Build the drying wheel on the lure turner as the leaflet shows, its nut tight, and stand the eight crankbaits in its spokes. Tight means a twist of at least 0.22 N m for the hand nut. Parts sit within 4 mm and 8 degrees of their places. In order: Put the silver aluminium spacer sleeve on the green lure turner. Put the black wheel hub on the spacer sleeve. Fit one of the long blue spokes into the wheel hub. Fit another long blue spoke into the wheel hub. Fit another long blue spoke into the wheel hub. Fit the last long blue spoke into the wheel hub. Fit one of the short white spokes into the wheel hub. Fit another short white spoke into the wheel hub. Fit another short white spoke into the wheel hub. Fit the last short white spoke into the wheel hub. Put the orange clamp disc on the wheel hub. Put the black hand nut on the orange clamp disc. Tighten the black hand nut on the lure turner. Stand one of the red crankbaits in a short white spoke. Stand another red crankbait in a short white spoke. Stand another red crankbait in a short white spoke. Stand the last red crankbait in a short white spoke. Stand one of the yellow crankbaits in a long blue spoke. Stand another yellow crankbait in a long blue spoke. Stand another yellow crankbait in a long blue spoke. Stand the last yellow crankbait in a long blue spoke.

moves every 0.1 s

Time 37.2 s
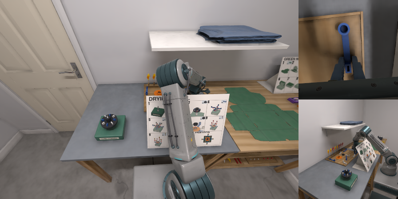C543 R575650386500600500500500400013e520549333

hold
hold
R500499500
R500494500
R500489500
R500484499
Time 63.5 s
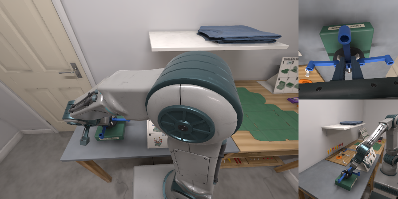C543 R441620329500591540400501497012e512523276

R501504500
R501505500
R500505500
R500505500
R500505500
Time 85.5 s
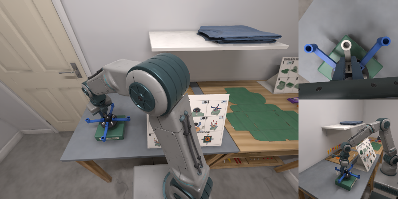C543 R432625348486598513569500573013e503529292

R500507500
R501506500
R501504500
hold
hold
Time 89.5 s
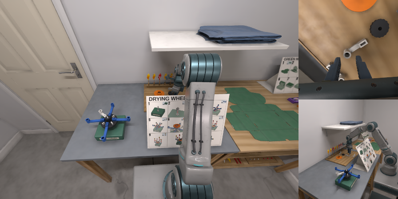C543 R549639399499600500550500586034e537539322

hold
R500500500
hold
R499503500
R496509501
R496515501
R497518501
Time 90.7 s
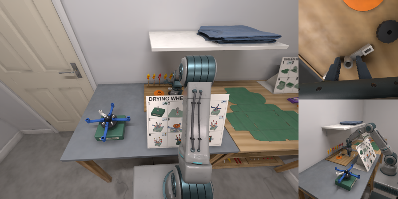C543 R547648399500600500550500586034e537542326

R500500500500501500477
hold
hold
hold
R501499500
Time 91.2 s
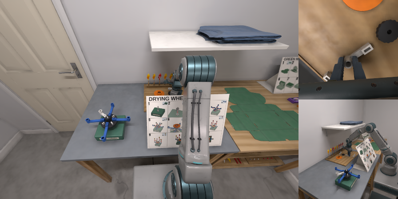C543 R547648399500600500551500586019e537542326

R501494500
R500489500
R500484500
R500483500
R500489500
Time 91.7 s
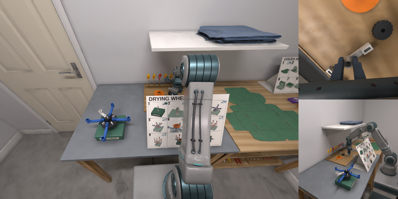C543 R548642399500600501551500586019e537540324

R500496500
hold
hold
R494496499
R487494498500501500500
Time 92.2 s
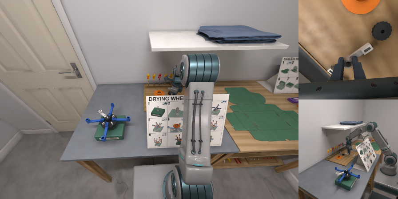C543 R547641399500600500551500586019e536539323

R476495495501503499500
R466498493502505499500
R453498490502506500500
R446498487502507500500
R442497484502509500500
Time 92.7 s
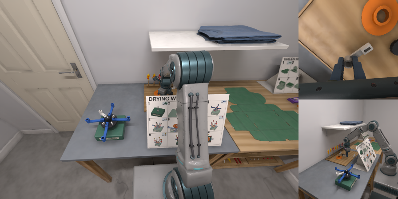C543 R523639394501600504560496580019e527535317

R441495483501509500500
R443493481501509500500
R444491480501509500500
R444488478500509501500
R445485477500509501500
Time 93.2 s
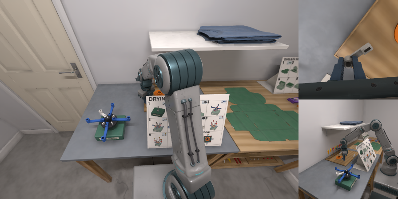C543 R493634383502600505573495568019e516532309

R447483475500509500500
R448482473500510500500
R449480472500510501500
R451479470499509501500
R452478468499509500500
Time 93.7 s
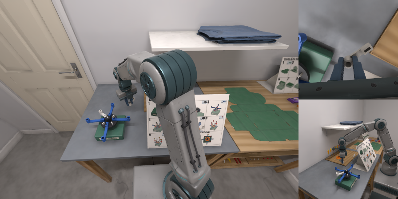C543 R465624368503600504584495554019e508530299

R453478466499509500500
R455477465499509501500
R458477463499509501500
R460478459498509501500
R461481457498509502500
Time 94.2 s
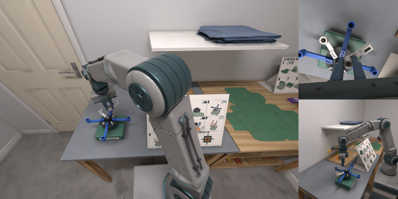C543 R442612348503600502592497539019e503528291

R465485456499508502500e492499483
R469491457499507501500
R475501461498506501500
R482511468498505502500
R489520478499503502500
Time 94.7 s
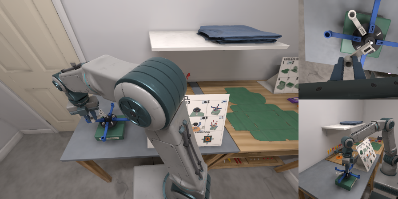C543 R428611328500600500596500528019e500528284

R494524486500502501500
R498521493
R499514497
R500507499
hold
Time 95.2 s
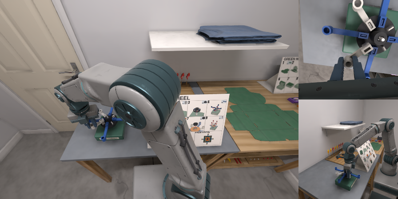C543 R427620325500600500596500527019e497529284

hold
hold
R501502501500500499500
R502505501
R502506501
R501505501
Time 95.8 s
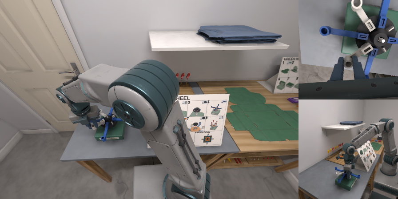C543 R427621326501600500596499527019e497529284

R500505500
R500505500
R500505500
R500506500
R500507500500501500500
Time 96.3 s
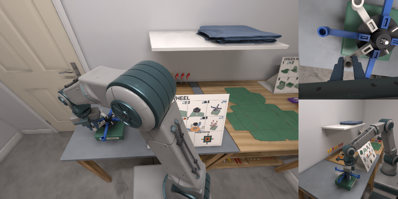C543 R427625326501600500596499526019e496530285

R500506501
R500504501
hold
hold
R501501500499500500515
R501501500499500500510
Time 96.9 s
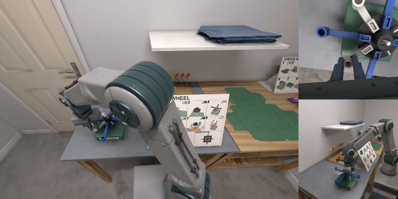C543 R427626326501600500597499526027e495530286

hold
hold
R500496500
R500489500
R500481500
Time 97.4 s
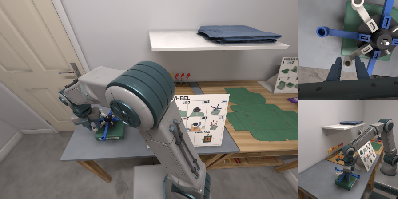C543 R427624326501600499597499526029e496530285

R500473500
R503471505500501500500
R507476513
R514485524500501499500
R522494535500502499500
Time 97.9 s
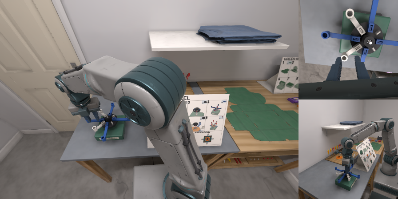C543 R429612330501600499597499525029e500528285

R529502543500502499500
R535508547500502499500
R539512548500502499505
R542514546
R544516543500501499500
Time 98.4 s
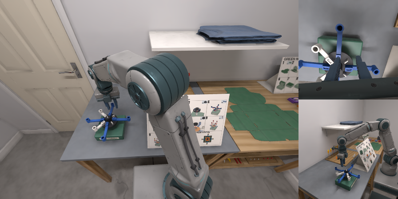C543 R449616355503600499598498521034e503529294

R547517540
R549517537500500499500
R552516534e507503515
R554516532500499500500
R555515528
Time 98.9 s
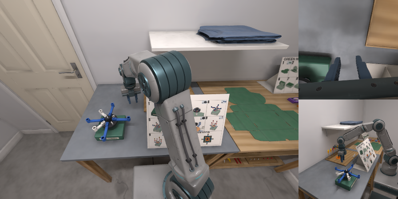C543 R476625375503600498598497522034e507531303

R557513525500499500500
R559512521500498499500
R560511519500498500500
R561510515500498500500
R562508511501497500500
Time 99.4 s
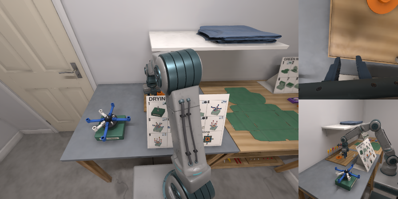C543 R505631385503600498597498524034e517532310

R562506507501497500500
R563505505501497501500
R564504501500497501500
R562503498500497501500
R558502495501497500500
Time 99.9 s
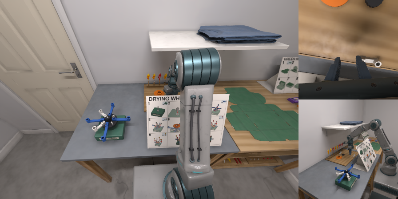C543 R541635387501600499595500530034e530532312

R551503494501497500500
R542504493
R530507494500498500500
R517509496
R508508498
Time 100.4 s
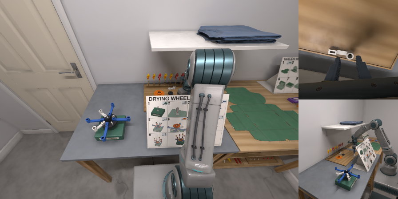C543 R561638384500600500594500534034e537533313

R503504499500500500500
hold
hold
hold
R500506501
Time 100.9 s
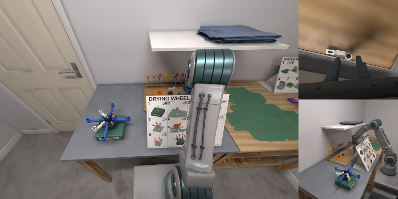C543 R562639384500600500594500534034e538533314

R501513501
R501518500e498506510
R500519499
R499515500
R501510500
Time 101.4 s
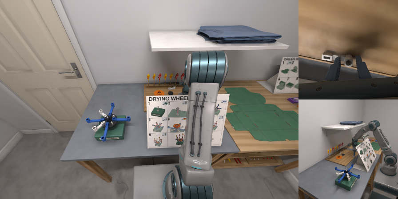C543 R562647384500600500594500534034e537536318

R501505500
hold
hold
R500500500500500500477
hold
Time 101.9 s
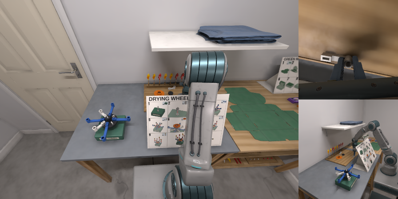C543 R562648384500600500594500534019e538536319

hold
hold
R500499500
R500495500
R500489500
R500484500
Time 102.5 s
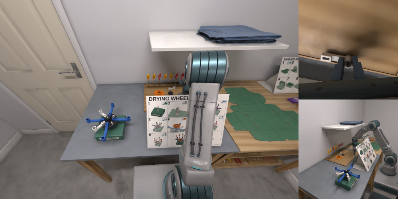C543 R562645384500600500594500534018e537535317

R500483500
R500489500
R500496500
hold
hold
R495495501500502500500
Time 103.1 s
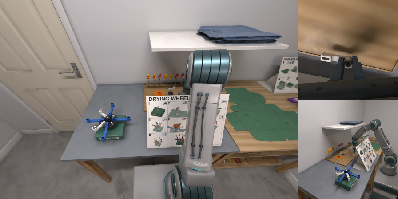C543 R562641384500600500594500534018e537534315

R488491503499505500500
R476491504499509499500
R464493506499513498500
R451494506498516497500
R443495504498519496500
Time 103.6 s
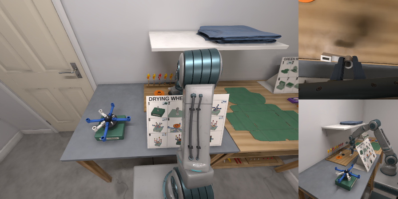C543 R547637386503600498599498516018e529533314

R440494499499520496500
R439492496499520497500
R440490491499519497500
R440490487500518497500
R441487481501517497500
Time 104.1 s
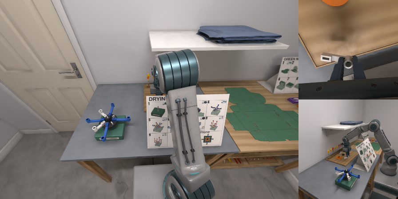C543 R514633383509599494597490480018e514533310

R444485477501516498500
R447483473501514499500
R449482469501512500500
R452481464501509500500
R455482461501508501500
